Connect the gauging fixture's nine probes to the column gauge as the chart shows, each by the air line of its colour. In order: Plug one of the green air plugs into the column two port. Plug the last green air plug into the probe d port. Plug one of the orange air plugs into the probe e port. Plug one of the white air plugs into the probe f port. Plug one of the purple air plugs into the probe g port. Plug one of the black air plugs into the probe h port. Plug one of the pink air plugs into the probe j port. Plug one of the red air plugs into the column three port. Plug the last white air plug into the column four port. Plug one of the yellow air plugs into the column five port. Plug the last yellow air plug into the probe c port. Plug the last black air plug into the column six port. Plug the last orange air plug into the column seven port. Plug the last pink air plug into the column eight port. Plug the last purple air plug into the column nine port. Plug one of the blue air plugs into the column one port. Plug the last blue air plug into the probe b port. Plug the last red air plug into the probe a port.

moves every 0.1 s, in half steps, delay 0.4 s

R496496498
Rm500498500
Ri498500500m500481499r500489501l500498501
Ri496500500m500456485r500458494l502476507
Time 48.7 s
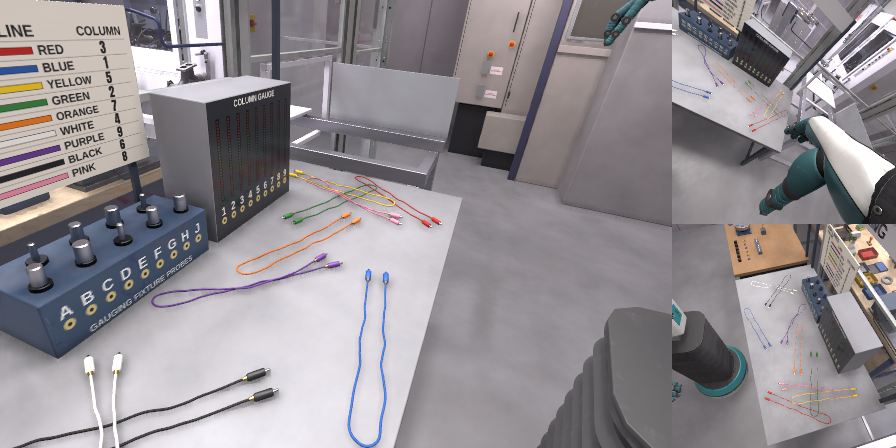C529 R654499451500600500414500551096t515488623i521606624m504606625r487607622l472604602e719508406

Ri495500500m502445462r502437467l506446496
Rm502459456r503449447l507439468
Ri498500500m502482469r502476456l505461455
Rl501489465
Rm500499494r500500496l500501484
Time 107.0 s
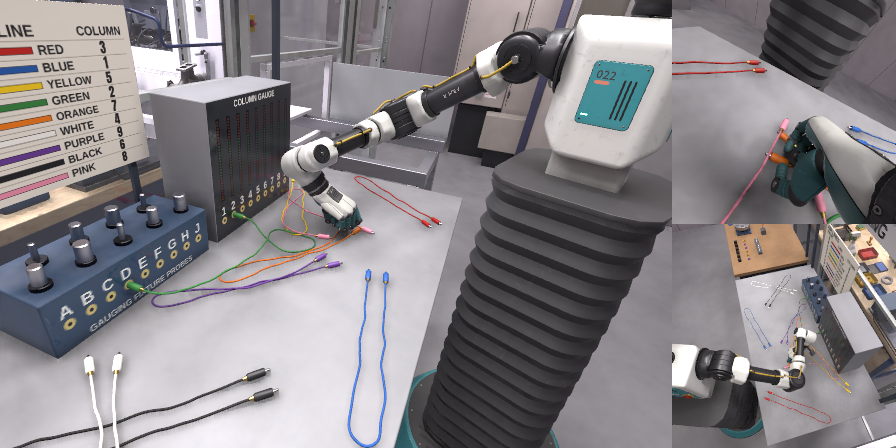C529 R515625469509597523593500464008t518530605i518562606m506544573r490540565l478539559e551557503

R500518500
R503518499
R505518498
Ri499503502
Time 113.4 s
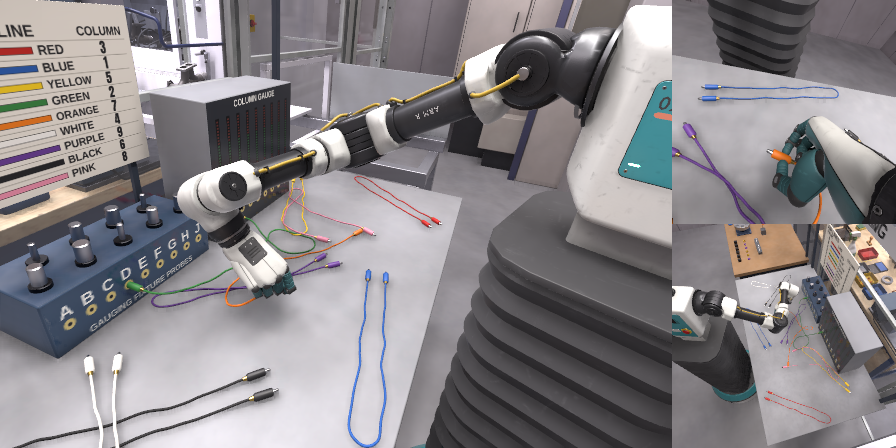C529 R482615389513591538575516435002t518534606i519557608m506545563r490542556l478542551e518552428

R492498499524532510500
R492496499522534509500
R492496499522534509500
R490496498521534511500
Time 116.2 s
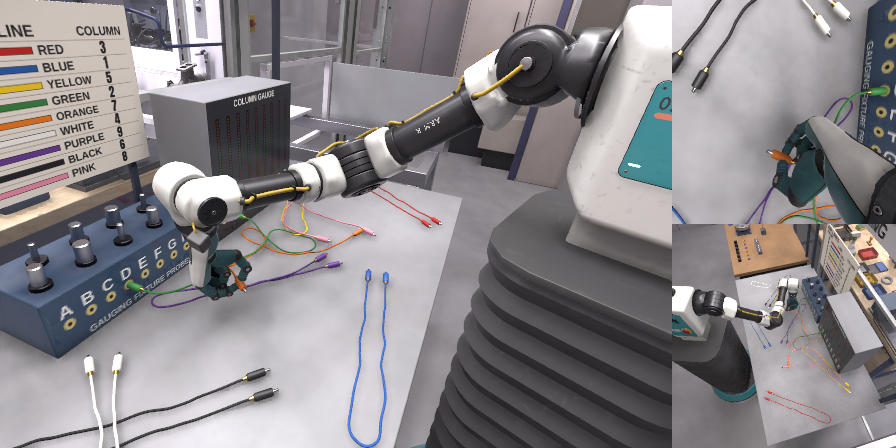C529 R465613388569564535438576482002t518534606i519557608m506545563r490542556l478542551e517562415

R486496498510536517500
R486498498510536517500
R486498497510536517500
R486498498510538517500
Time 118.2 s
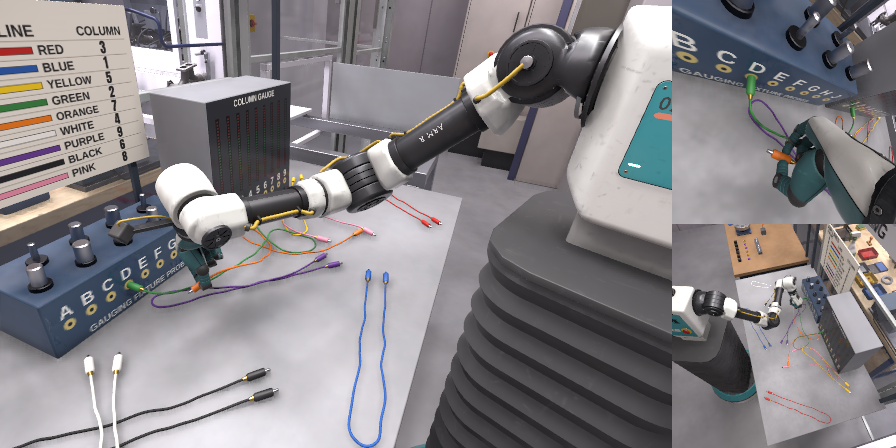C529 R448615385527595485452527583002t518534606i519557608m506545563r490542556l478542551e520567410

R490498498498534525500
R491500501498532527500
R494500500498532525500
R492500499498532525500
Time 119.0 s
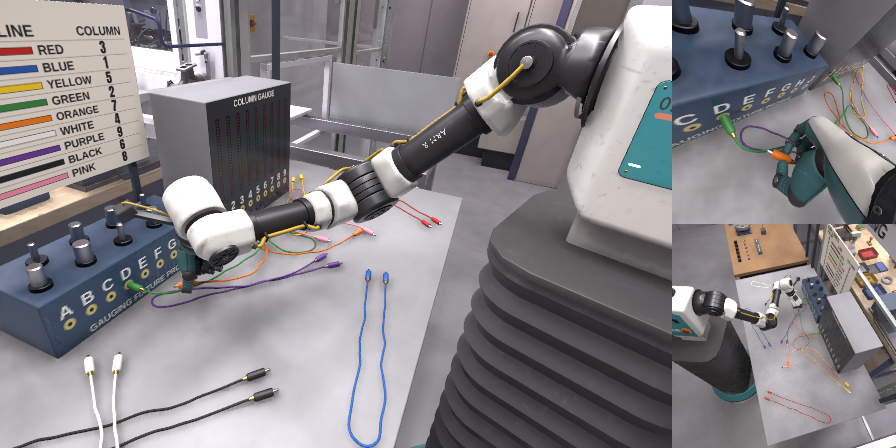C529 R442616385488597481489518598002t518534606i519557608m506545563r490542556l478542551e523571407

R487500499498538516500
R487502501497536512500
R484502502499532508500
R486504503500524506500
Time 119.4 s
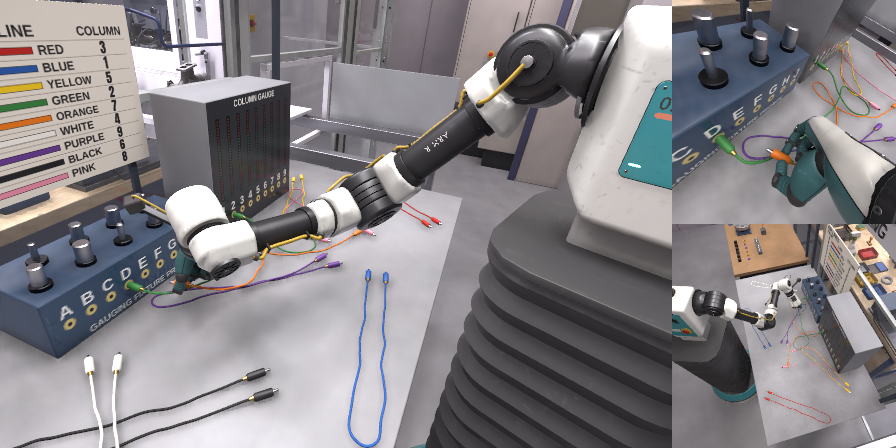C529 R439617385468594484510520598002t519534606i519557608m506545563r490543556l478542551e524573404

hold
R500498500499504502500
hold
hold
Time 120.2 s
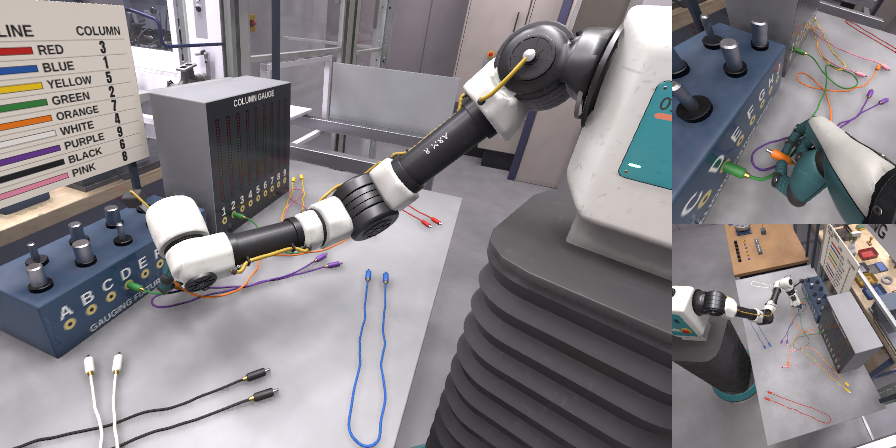C529 R434618386456589494536524590002t519534606i519557608m506545563r490543556l478542551e521573395

hold
R497498501
hold
hold
hold
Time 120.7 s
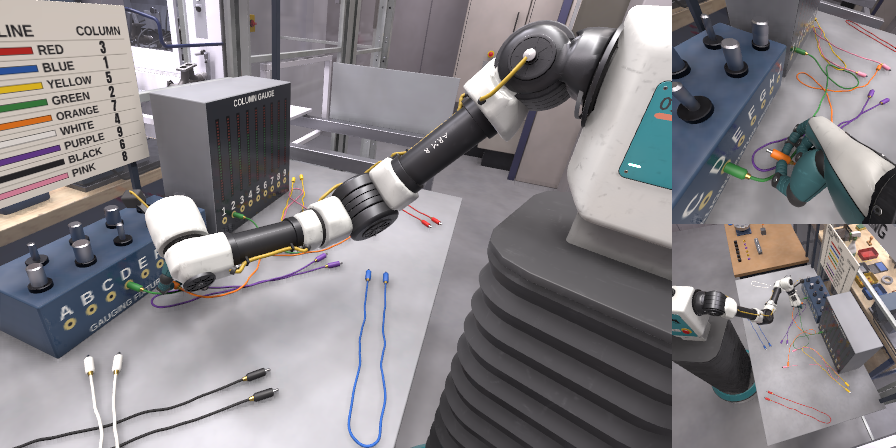C529 R433619386456589494536524590002t519534606i519557608m506545563r490543556l478542551e521572395

R475496507
R453498515
R455496516
R477498508t500507497i500494497
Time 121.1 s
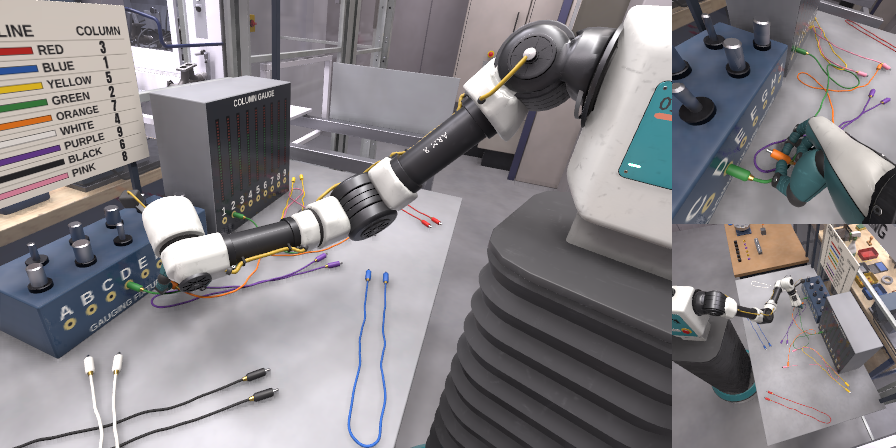C529 R433619386456589494537524590002t519534606i519557608m506545563r490543556l478542551e520572394

R490496504t500508496i501493496
R494494504t499505497i501494497
R496494505t499505498
R497492503
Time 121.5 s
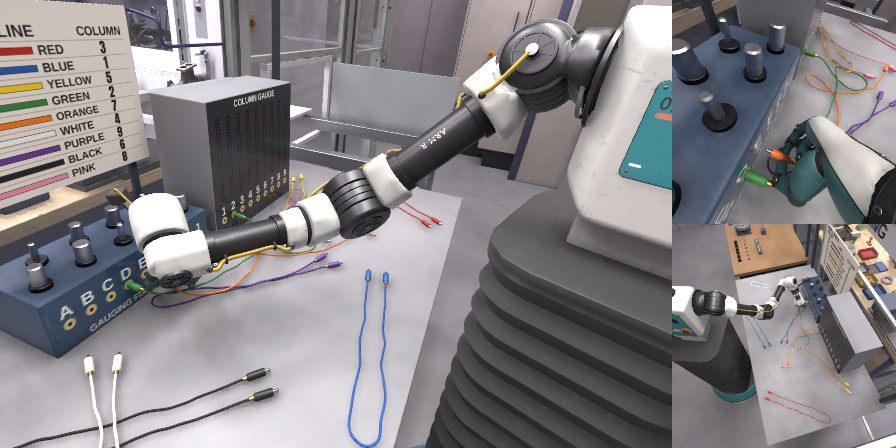C529 R426619389456590494537524590002t519534606i519557608m506545563r490543556l478542551e516568390

R497490501
R499488502
Rt501507497i501493497
Rt501508496i501492496
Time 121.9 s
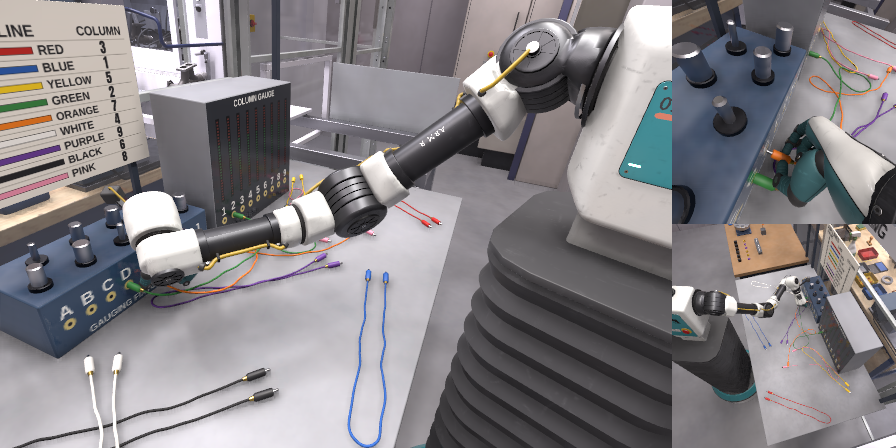C529 R424619389456589494537524590002t518534606i519557608m506545563r490543556l478542551e514567388

Rt502509496i502491496
Rt502510495i502490495
Rt502511494i502489494
R498494499t502516491i503484490
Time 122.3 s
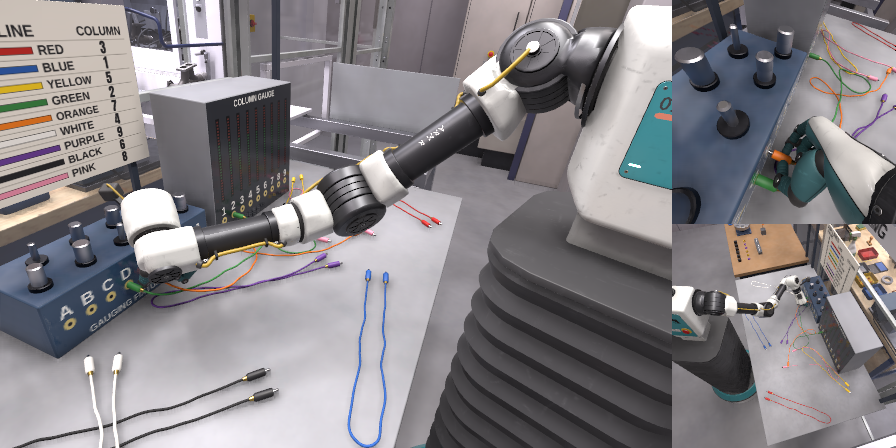C529 R423618390456589494537524590001t517534606i519557608m506545563r490543556l478542551e514567388

R496492500t503518489i504483488
R492492503t502519489i504482488
R490492504
R488492504
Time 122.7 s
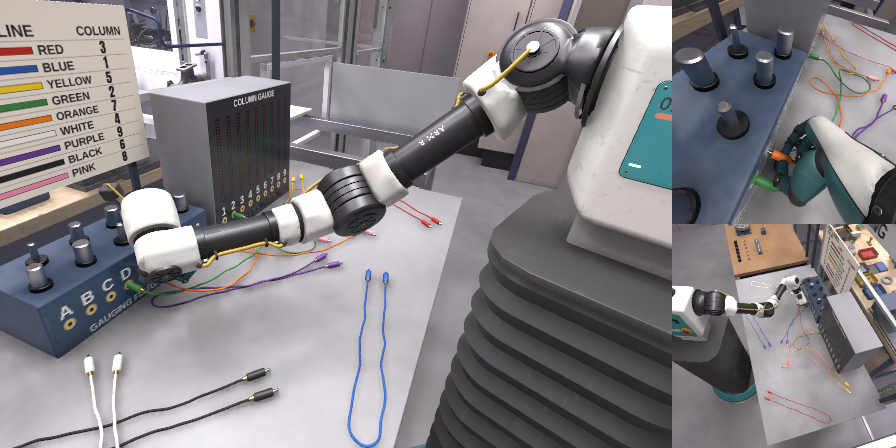C529 R423618390456589494537524590001t518535606i519557608m506545563r490543556l478542551e514567388

R483490504
R483490504
R484490502
R494490500
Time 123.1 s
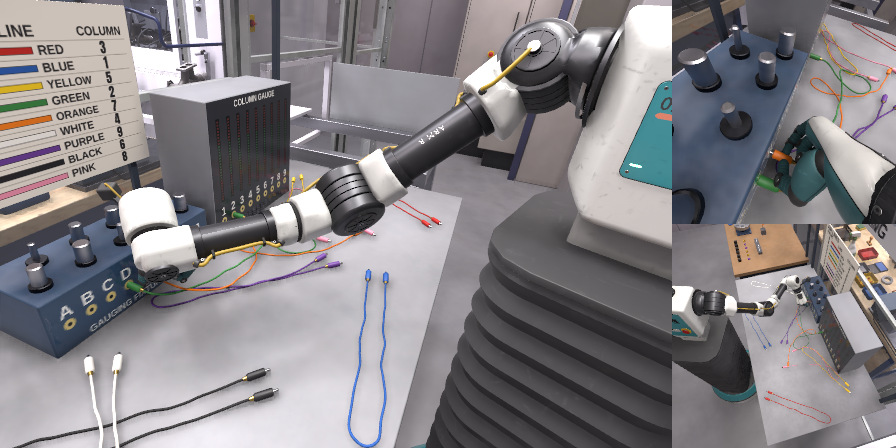C529 R423618390456590494537524590000t517536606i518557608m506545563r490543556l478542551e513566387

R503494499
R506496500
R506496500
hold
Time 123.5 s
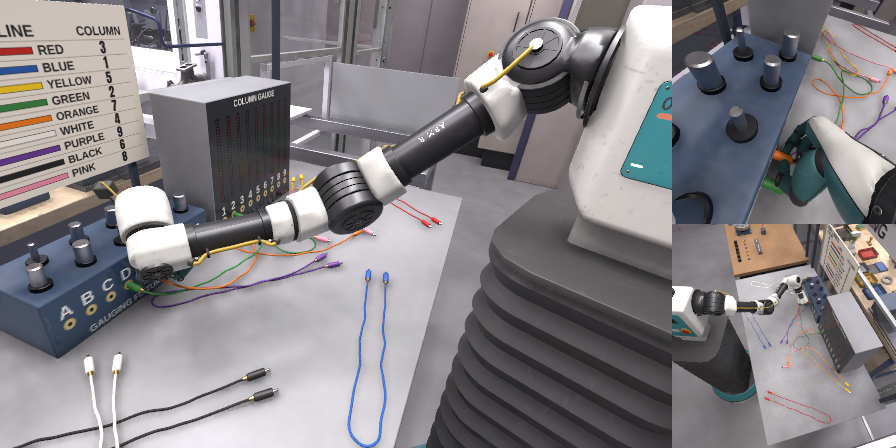C529 R421618391456590494537524590000t516536606i518557608m506545563r490543556l478542551e512564386

R504496500
Rt503514492i503485490r500501499
Rt503510495i502489494m500501499l500500499
Rt503508496i502490495
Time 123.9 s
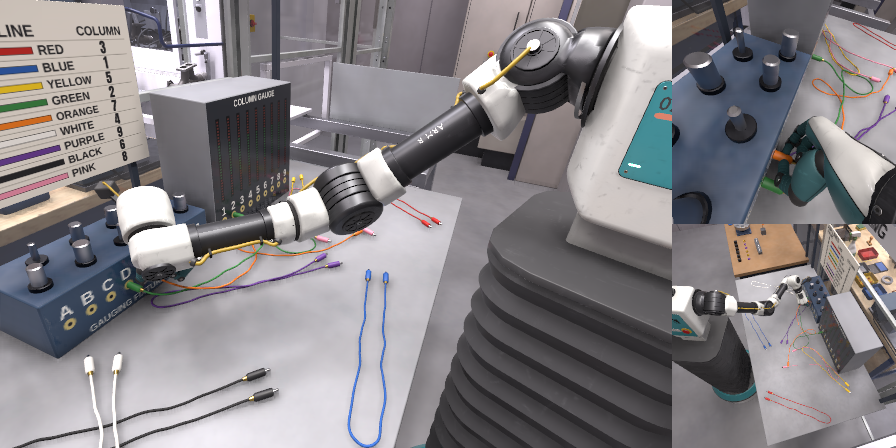C529 R421618391456589494537524590000t517536606i518557608m506545563r490543556l478542551e513565387

hold
R504496502l500500501
Rt501510495i501489494m500499501
Rt501509496i501490494
Rl501500500
Ri502491495
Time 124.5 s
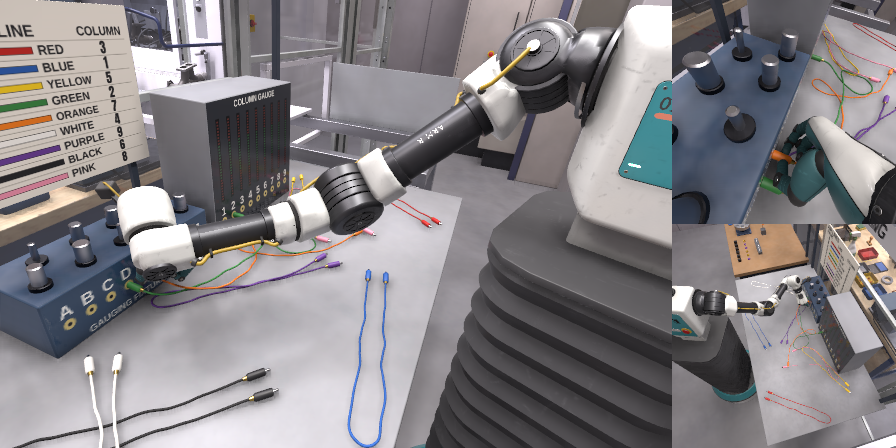C529 R422618391456589494537524590001t518535606i520557608m506546562r490544555l478542550e513565387

Rt502507497i501493496
R502496501t500502499i500497499l500500501
Rt500499500i500501500l499500500
R502494501t500497500i499503500
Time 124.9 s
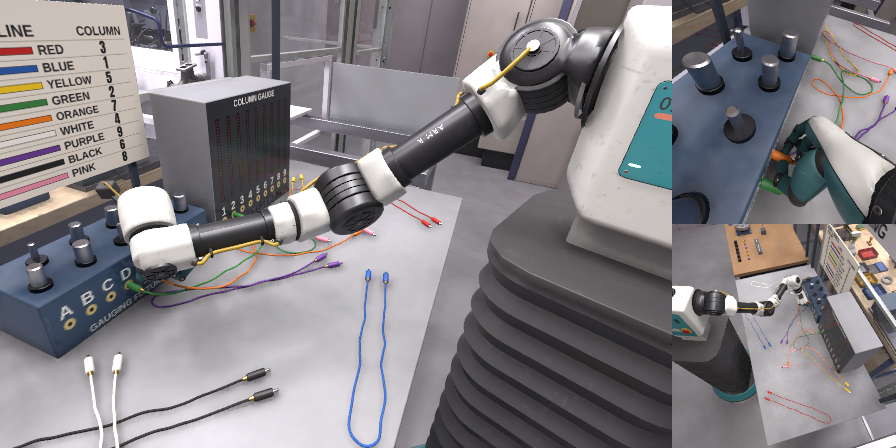C529 R422618391456589494537524590001t518535606i520557608m506545563r490544555l478542551e513566388

R504490502t500495500i499505499
R509484499t500492502i499508499m500499505r500498504l500500503
R516478493t500497500i499506499m500498507r500496505l501499503
R529466471506498500500i499503500m500499508r500498504l501498504
R538454449513494501500m500500506r500498504l502498506
R544448429519492501500m500501504r501498503l502498504
R543450427521492502500r500498503l501499503
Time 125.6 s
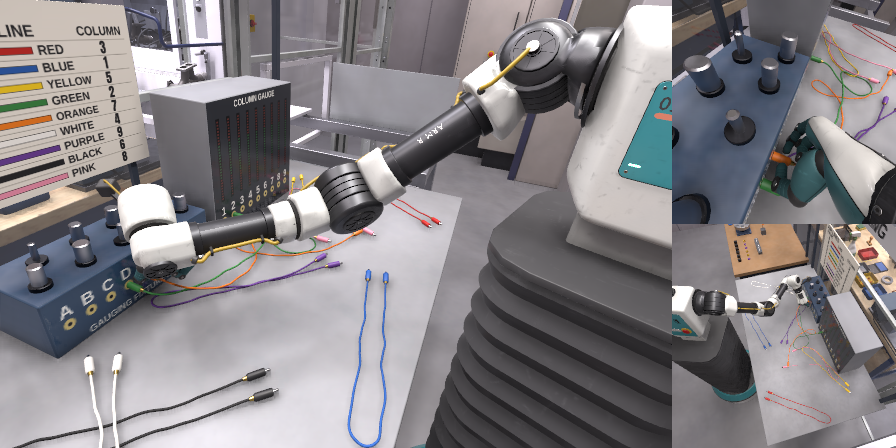C529 R422616391456589494537524590009t518529607i518562608m506544564r490543556l477542551e513566389

R536458433516494502500m500500502r500500502l500500502
R528468447510496502500
R517480470r500501501
Rr500501501
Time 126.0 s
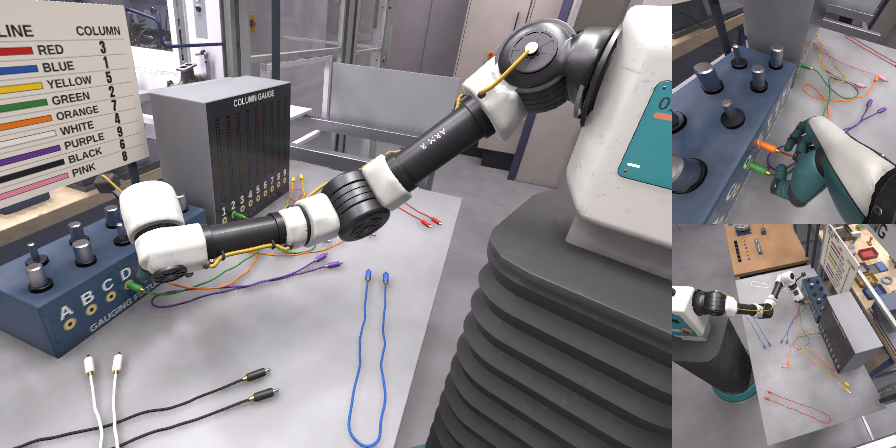C529 R428609383455589499534518592011t518528606i517566608m506543573r490539562l479539557e516569387

Rr500501502
hold
hold
B502501499
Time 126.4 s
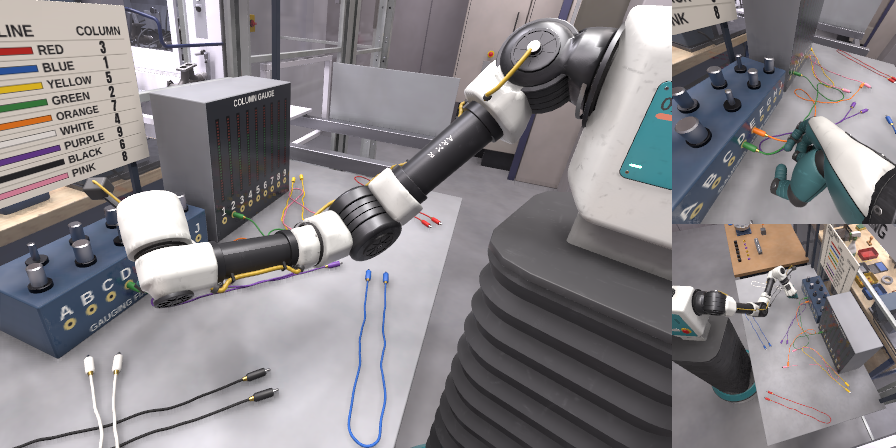C529 R434603372454589505531511595011t518529606i517566608m506543574r490539564l478539559e519572378

B506504495
B513509489
B520514482
B526518477
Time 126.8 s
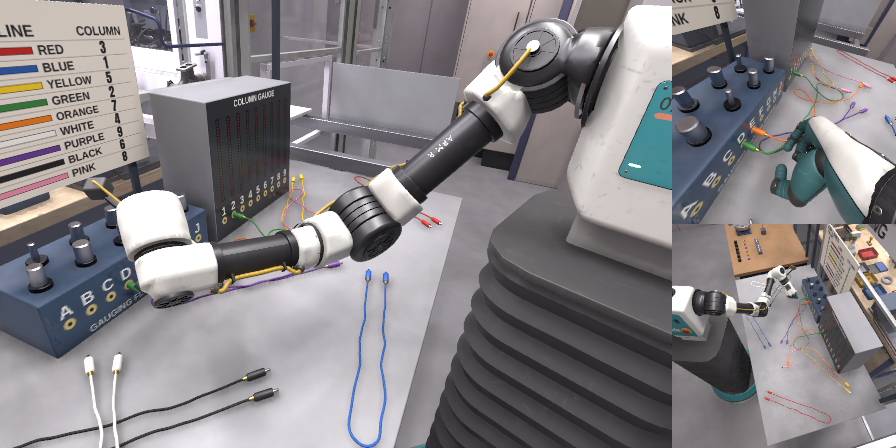C529 R434603372454589505531511595011t518529606i517566608m506543574r490540566l478539559e519572378

B532522472
B538526468
B543529464
B546530461
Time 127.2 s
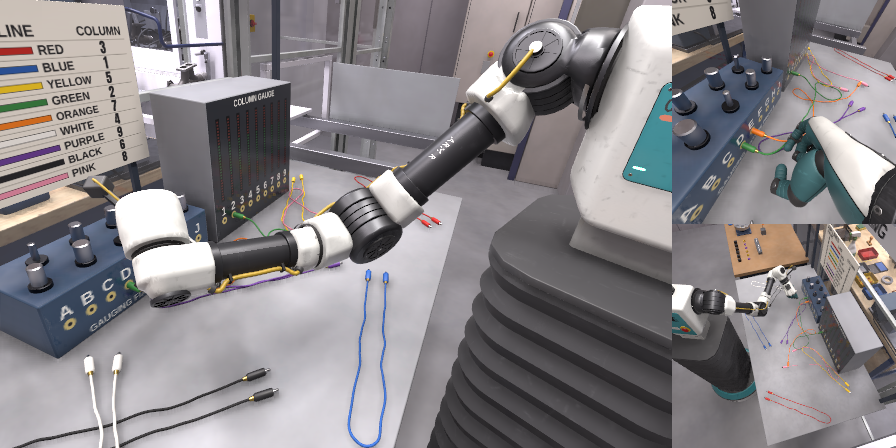C529 R434603372454589506533511594011t518529606i517566608m506543574r490540566l478539559e519572375

B548531458
B550533456
B551533457
B550533458
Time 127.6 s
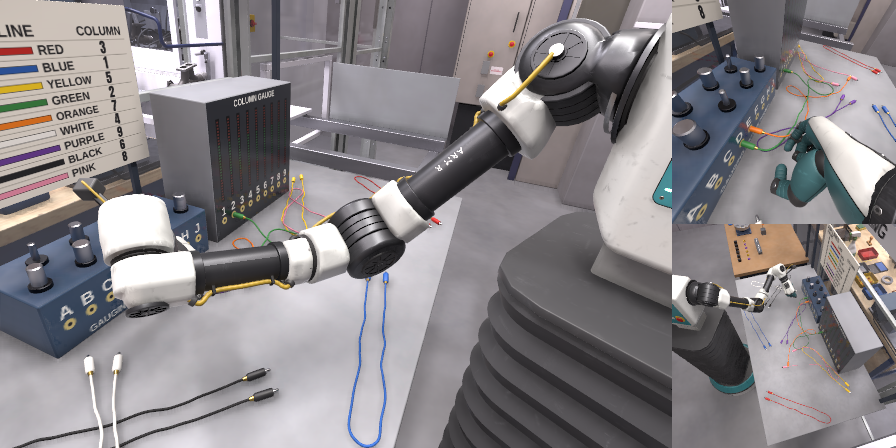C529 R433603370455589510542511590011t518529606i517566608m506543574r490540566l478539559e519572365

B549532458
B546531460
B543528464
B538525468
